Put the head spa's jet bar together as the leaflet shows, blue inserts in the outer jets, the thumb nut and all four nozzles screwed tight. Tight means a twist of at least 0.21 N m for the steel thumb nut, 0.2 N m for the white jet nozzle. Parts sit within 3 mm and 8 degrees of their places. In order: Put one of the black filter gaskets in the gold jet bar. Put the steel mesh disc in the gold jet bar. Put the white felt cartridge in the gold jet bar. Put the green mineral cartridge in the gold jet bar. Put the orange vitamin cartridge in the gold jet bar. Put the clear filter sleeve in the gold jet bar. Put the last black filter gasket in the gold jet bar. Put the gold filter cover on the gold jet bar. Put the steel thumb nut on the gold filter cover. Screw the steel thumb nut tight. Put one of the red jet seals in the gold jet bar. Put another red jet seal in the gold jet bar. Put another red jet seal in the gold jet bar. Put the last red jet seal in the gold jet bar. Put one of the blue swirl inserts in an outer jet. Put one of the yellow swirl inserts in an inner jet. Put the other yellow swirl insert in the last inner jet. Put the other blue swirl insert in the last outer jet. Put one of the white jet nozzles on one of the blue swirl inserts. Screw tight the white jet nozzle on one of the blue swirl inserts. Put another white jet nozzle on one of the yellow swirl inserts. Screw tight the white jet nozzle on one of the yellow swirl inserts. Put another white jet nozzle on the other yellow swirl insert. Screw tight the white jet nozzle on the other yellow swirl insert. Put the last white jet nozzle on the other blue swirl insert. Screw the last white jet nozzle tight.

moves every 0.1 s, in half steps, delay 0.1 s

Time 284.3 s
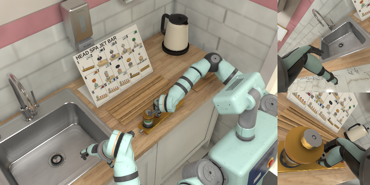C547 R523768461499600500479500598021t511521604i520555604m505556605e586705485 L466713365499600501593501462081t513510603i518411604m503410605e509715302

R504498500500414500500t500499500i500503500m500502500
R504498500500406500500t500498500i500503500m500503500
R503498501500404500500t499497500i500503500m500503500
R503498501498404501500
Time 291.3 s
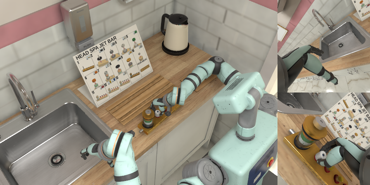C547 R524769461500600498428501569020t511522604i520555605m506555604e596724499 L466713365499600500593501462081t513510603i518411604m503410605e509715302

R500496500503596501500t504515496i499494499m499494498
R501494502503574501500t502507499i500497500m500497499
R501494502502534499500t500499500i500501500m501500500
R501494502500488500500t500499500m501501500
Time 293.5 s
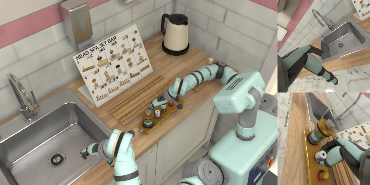C547 R524769461500600499401500513019t512524604i520556605m505555604e604736505 L466713365499600500593501462081t513510603i518411604m503410605e509715302

R499496498500596500500
R499496498502596499500
R500496500502596499500
R500496500503596501500
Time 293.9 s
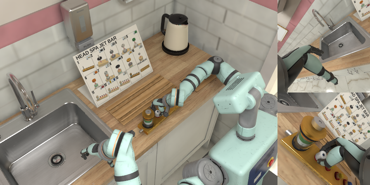C547 R524769461500600499435501576019t510523604i520554605m505554605e593720496 L466713365499600500593501462081t513510603i518411604m503410605e509715302

R501494502503574501500t503507498i500497499m500497499
R501494502503534501500t501500500i500501500m500500501
R501496502500488500500t500499500m500501500e502520512
R501496502500442500500t501499500i500502500m500502500
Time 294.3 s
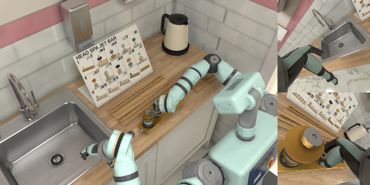C547 R524769461499600500480500598020t509522604i520555605m505555605e585707484 L466713365499600501593501462081t513510603i518411604m503410605e509715302

R502496499500414500500t501499500i500502500m500502499
R503496498498406501500t500498500i500503500m500503500
R504498500498404501500t501496500i500505500m500505500
R504498500500404500500t502496500
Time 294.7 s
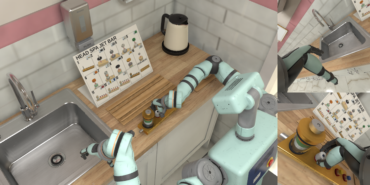C547 R523769461500600499431501573025t510519604i520557605m505557605e593721497 L466713365499600500593501462081t513510603i518411604m503410605e509715302

R504496500501404502500t502498500i500503500m500503500
R503496501499404503500m500502500
R503498501498426501500t501506500i500496500m500496500
R503498501498464501500t501505500
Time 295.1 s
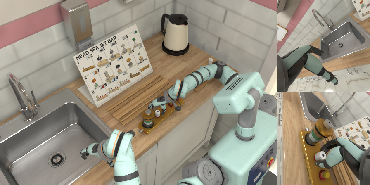C547 R524769461501600500400501508033t512516604i520561605m505561605e604737505 L466713365499600501593501462081t513510603i518411604m503410605e509715302

Rt501505500
Rt500499500i500496500m500496500
Rt500499500i500501500m501500500
Rt500504500i500499500m500499500
Rt501511498i499497499m500496499
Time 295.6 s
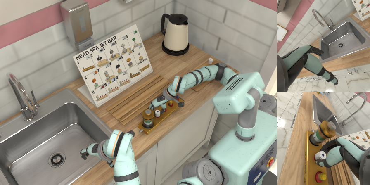C547 R524769461500600499400500492025t513520604i520557605m505556605e606740506 L466713365499600500593501462081t513510603i518411604m503410605e509715302

R502498499500522500500t501516496i499493498m500494497
R502498499500560500500m500494498e477472488
R502498499500586500500t502515496i499494499m500494498
R502496499501594502500
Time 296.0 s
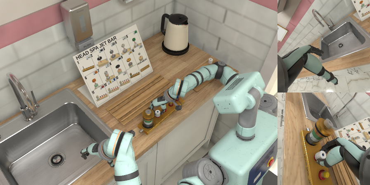C547 R524769461501600499405501531020t512522604i520555604m506555604e602733504 L466713365499600500593501462081t513510603i518411604m503410605e509715302

R500496500501596502500
R500498500500596500500
R500498500502596499500
R500498500502596499500
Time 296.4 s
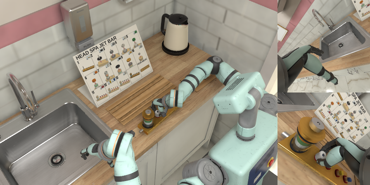C547 R524769461500600498442501581020t511522604i519554605m506554605e593721496 L466713365499600500593501462081t513510603i518411604m503410605e509715302

R501496502503574501500t502507498i500498499m500497499
R503496501503536501500t501500500i500501500m500499500
R503496501500488500500t501499500m500501500e503514510
R502496499500442500500t501498500i500502500m500501500
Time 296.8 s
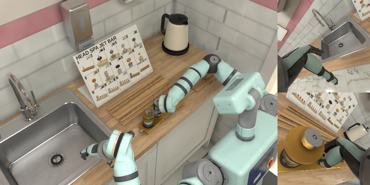C547 R523769461499600500479500598021t511521604i520555605m506555605e585708484 L466713365499600501593501462081t513510603i518411604m503410605e509715302

R503498498500414500500t500498500i500503500m500502500
R504496500500406500500t500498500i500503500m500503500e550596568
R504496500500406500500t500497500i500505500m500505500
R503498501498406501500m500505500
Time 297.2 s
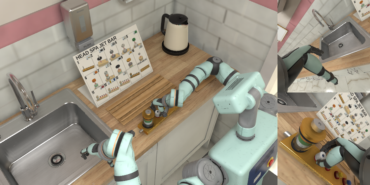C547 R524768461500600500419501559028t512518604i519558605m506559605e596727500 L466713365499600500593501462081t513510603i518411604m503410605e509715302

R503498501498404501500t501498500i500503500m500503500
R504498500499404503500
R504498500499426503500t501506500i501497500m500495500
R503500501498464501500t500505500
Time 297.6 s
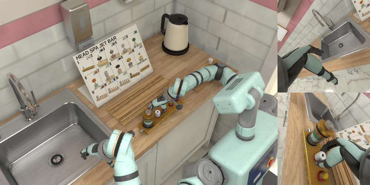C547 R524768461500600500400500496031t513517604i520561605m506561605e605740505 L466713365499600501593501462081t513510603i518411604m503410605e509715302

Rt500505500m500495500
Rt500504500i500497500m500495500
R503498498500500500500t500499500i500497500
Ri500497501
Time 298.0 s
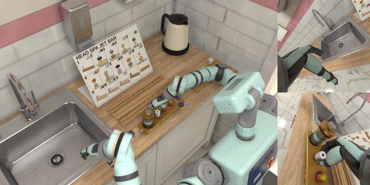C547 R524769461500600499400500492023t512521605i520557605m506556605e606741505 L466713365499600501593501462081t513510603i518411604m503410605e509715302

Rt500502499i500501500m500499499
R503498501500522500500t501509498i499499499m500496498
R504498500500560500500t501514497i499496499m499494498
R504498500500586500500t502515497i499495499m499492498e465452483
R502496499500594500500i499494499
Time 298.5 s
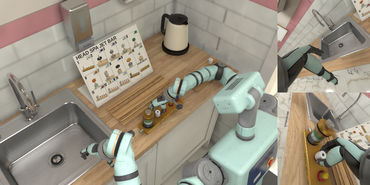C547 R524769461501600499402501522020t511523604i520556605m505555605e602735504 L466713365499600500593501462081t513510603i518411604m503410605e509715302

R502496499501596502500i499493498m500492497
R502498499503596501500t503513496
R500498500502596499500t503514496
R500496500502596499500
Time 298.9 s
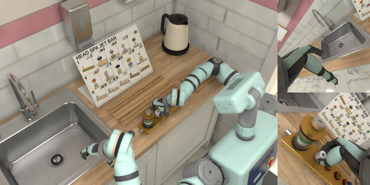C547 R524769461499600499435500576019t511523604i520555605m505554605e593722497 L466713365499600500593501462081t513510603i518411604m503410605e509715302

R500496500502574499500t502507499i500497500m500497499
R500496500501536502500t501500500i500501500m500500501
R501496502500488500500t501499500m500501500
R503496501500440500500t502499500i500502500m500501500
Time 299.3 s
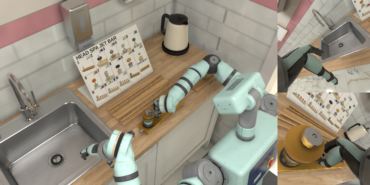C547 R524769461499600500481500598020t509522604i520555605m505555605e585708485 L466713365499600501593501462081t513510603i518411604m503410605e509715302

R503496501500414500500t501499500i500503500m500502499
R503496501500406500500t501498500i500503500m500503500
R502498499498404501500t501496500i500504500m500506500
R504498500498404501500t501496500
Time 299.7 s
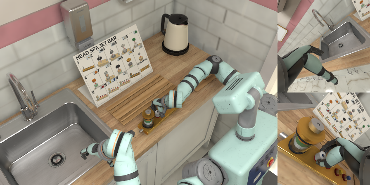C547 R524769461500600500431500572025t511519604i520558605m505557605e594721497 L466713365499600500593501462081t513510603i518411604m503410605e509715302

R504498500500404500500i500503500
R503498501499404503500t501499500
R503496501499426503500t501506500i500496500m500495500
R503498501499464503500i500496500
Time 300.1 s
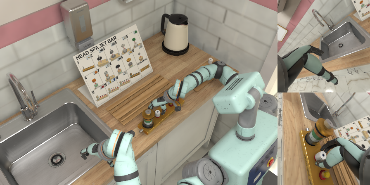C547 R524769461501600500400501508033t512516604i520562605m505562605e604737505 L466713365499600501593501462081t513510603i518411604m503410605e509715302

Rm500495500
Rt500502500i500496500m500495500
Rt500499500
Ri500496501
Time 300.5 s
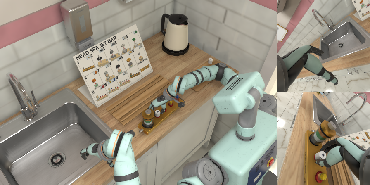C547 R524769461500600500400500492023t513520605i520556605m505555606e606740506 L466713365499600501593501462081t513510603i518411604m503410605e509715302

Rt500506499i499500500m500498499
R503496501500522500500t500508498i499500499m500497498
R503496501499560498500t500509498i499500499
R502496499500586500500t501509498i500498499m500497498
R502496499500594500500t501510498i500496499m500496498e450440468
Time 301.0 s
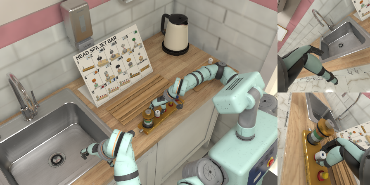C547 R524769461501600499402501522021t512521604i519556605m505555605e602733504 L466713365499600500593501462081t513510603i518411604m503410605e509715302

R501496497500596500500t502511497m500495498
R501496497502596499500t502513497i499496499m500494498
R502496499502596499500t503514496i499496499m500493498
R500496500502596499500
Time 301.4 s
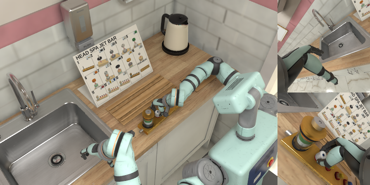C547 R524769461500600498435501576020t511522604i520555604m505555605e593721496 L466713365499600500593501462081t513510603i518411604m503410605e509715302

R500494500503574501500t502507499i500498500m500497499
R500494500503534501500t500499500i501500500m499500500
R501496502500486500500i500501500m500501500
R503496501499440498500t500498500i500502500m500501500e527554552
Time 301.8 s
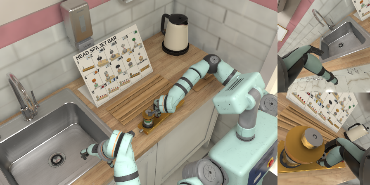C547 R523769461499600500479500598021t511521604i520554605m505556605e586709486 L466713365499600501593501462081t513510603i518411604m503410605e509715302

R504496500499414498500t500498500i500503500m500502500
R504498500500406500500t500498500i500504500m500503500
R504498500501404502500t500497500m500503500
R504496500498404501500t500498500i500503500m500504500
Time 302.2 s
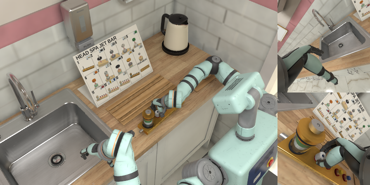C547 R523769461500600499431501573026t511519604i520557605m505557605e593722497 L466713365499600500593501462081t513510603i518411604m503410605e509715302

R504498500498404501500t501499500i500502500
R504498500498404501500i500502501
R503498501499424503500t501506500i500497501m500495500
R503500501499464503500t501505500m500495500
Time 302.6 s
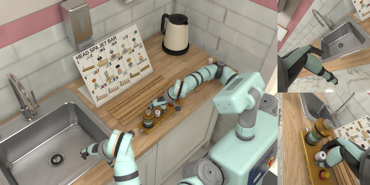C547 R524769461501600500400501508031t512517604i520560605m505561605e604738505 L466713365499600501593501462081t513510603i518411604m503410605e509715302

Rt501505500i500495500m500495500
Rt500504500i500495500m500496500
Rt500503499i500498499m500499499
Rt501508498i500496499m500497499
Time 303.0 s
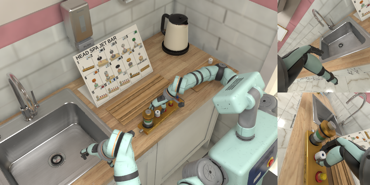C547 R524769461500600499400500492022t512521605i520556606m505556605e606741506 L466713365499600501593501462081t513510603i518411604m503410605e509715302

Rt502514496i499494498m500494498
R502498499500520500500i499493498m500494498e491498496
R502498499500560500500t501514496i499492498m500493498
R502498499500586500500
R502498499500594500500t502514496
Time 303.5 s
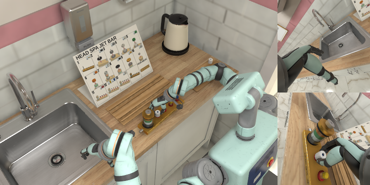C547 R524769461500600499401500514019t512523604i520555605m505555605e604738505 L466713365499600500593501462081t513510603i518411604m503410605e509715302

R502498499500596500500t503514496
R502498499502596499500
R502498499502596499500
R500498500502596499500t505514496
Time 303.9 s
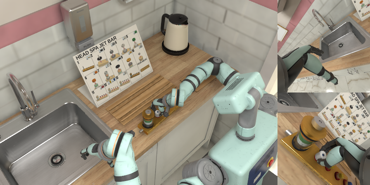C547 R524769461500600499442501581019t510523604i520555605m505554605e590716493 L466713365499600500593501462081t513510603i518411604m503410605e509715302

R501498502503574501500t503507499i499497499m500497499
R501496502503536501500t501500500i500501500m500500501
R501496502500488500500t500499500m500501500e505498504
R501498502497440499500t501499500i500502500m500502500
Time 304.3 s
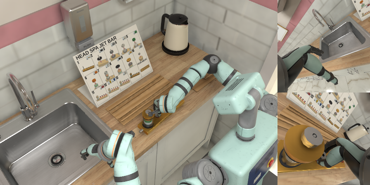C547 R524769461499600500481500598020t510522604i520555605m505555605e585708484 L466713365499600501593501462081t513510603i518411604m503410605e509715302

R503498501500414500500t501499500i500502500m500503499
R504498500500406500500t500498500i500503500m500503500
R504498500500404500500t500496500i500505500m500505500
R504498500499404503500t501496500
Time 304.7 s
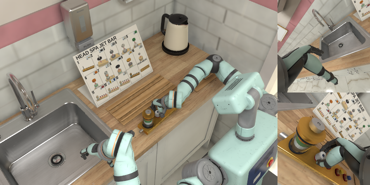C547 R523769461500600499431501573026t511519604i520557605m505558605e594719497 L466713365499600500593501462081t513510603i518411604m503410605e509715302

R504498500498404501500t501498500i500503500m500503500
R503496501498404501500t501500500
R502496499499426503500t501506500i500495500m500495500
R502498499499464503500i500495500m500495500
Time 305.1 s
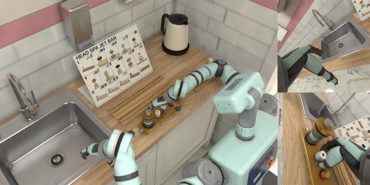C547 R524769461501600499400501508033t512516604i520561605m505562605e605735505 L466713365499600501593501462081t513510603i518411604m503410605e509715302

R503498498m500495500
Rt500504500i500496500m500496500
Rt501503500i499499500m500499500
R503498501t501507498i499498499m500497498
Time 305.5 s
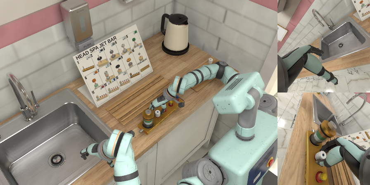C547 R524769461500600499400500492022t512521604i520556605m505556605e606738506 L466713365499600501593501462081t513510603i518411604m503410605e509715302

Rt501509498i499497499m500497498
R503498501500522500500
R502498499500560500500t501510498i500495499m500495499
R502498499500586500500
R500498500500594500500t502511497i499494499
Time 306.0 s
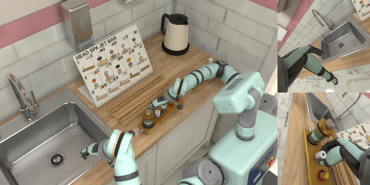C547 R524769461500600499401500513020t512523604i520555605m506555604e605734505 L466713365499600500593501462081t513510603i518411604m503410605e509715302

R500498500500596500500t503512497m499494499
R500496500502596499500t503514496i499494499m499494498
R500496500502596499500
R500498500502596499500t503515496m500495498
